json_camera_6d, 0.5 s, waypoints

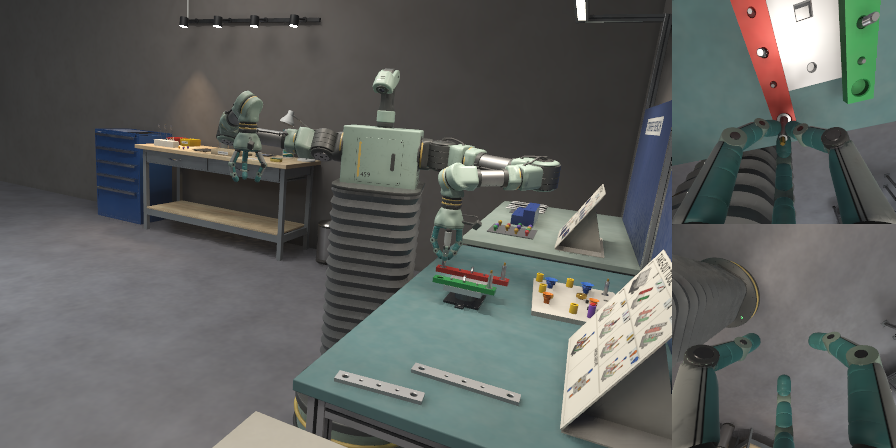R -305 -160 1674, -7 97 23, -97 -12 20, 63, tips 0 -39 147, 34 20 147, -34 20 147. L 333 96 1500, -7 97 24, -21 22 -95, 7, tips 0 10 146, 10 -6 146, -10 -6 146. Base. Camera 513, 7 -97 -23
{"right": {"position": [-0.305, -0.160, 1.674], "rotation": [-0.226, 0.205, -0.952, -0.971, -0.121, 0.205], "gripper": 0.063, "thumb": [0.000, -0.039, 0.147], "index": [0.034, 0.020, 0.147], "middle": [-0.034, 0.020, 0.147]}, "left": {"position": [0.333, 0.096, 1.500], "rotation": [0.976, 0.113, -0.186, -0.207, 0.217, -0.954], "gripper": 0.007, "thumb": [0.000, 0.010, 0.146], "index": [0.010, -0.006, 0.146], "middle": [-0.010, -0.006, 0.146]}, "base": [0.000, 0.000, 0.000]}

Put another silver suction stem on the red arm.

{"right": {"position": [-0.305, -0.160, 1.674], "rotation": [-0.226, 0.205, -0.952, -0.971, -0.121, 0.205], "gripper": 0.062, "thumb": [0.000, -0.040, 0.147], "index": [0.035, 0.020, 0.147], "middle": [-0.034, 0.019, 0.147]}, "left": {"position": [0.341, 0.073, 1.495], "rotation": [0.976, 0.113, -0.186, -0.207, 0.217, -0.954], "gripper": 0.020, "thumb": [0.000, 0.020, 0.146], "index": [0.018, -0.010, 0.146], "middle": [-0.018, -0.011, 0.146]}, "base": [0.000, 0.000, 0.000]}
